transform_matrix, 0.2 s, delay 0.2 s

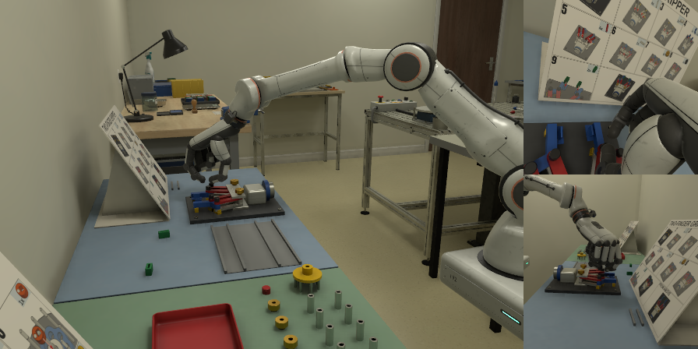R 647 -543 886, 3 3 -100, 77 -63 0, 3, tips 25 49 155, 26 82 157, 9 64 89, -14 61 80, -31 59 72. Base. Camera 853 691 1264, -28 -92 -28, -96 29 -2
matrix: 0.633 0.773 0.031 0.647 0.773 -0.634 0.033 -0.543 0.045 0.003 -0.999 0.886; gripper: 0.003; thumb: 0.025 0.049 0.155; index: 0.026 0.082 0.157; middle: 0.009 0.064 0.089; ring: -0.014 0.061 0.080; little: -0.031 0.059 0.072
base: 0.000 0.000 0.000

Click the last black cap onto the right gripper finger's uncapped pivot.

matrix: 0.632 0.773 0.053 0.644 0.771 -0.634 0.064 -0.546 0.083 0.000 -0.997 0.892; gripper: 0.007; thumb: 0.024 0.046 0.155; index: 0.025 0.087 0.157; middle: 0.009 0.062 0.104; ring: -0.014 0.057 0.092; little: -0.030 0.057 0.081
